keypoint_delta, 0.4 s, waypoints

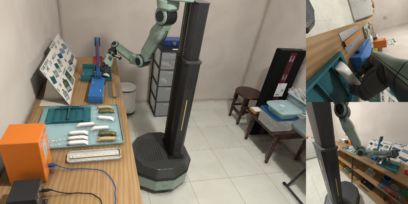R -368 774 1787, -61 78 -12, 20 0 -98, 8, tips 20 37 149, 21 76 150, 8 54 76, -14 52 67. Base. Camera 836, 5 50 87, 100 -9 0

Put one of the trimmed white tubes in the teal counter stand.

R496510494518512496514512512t501509498i501492498m500500500r500500500 B500500500
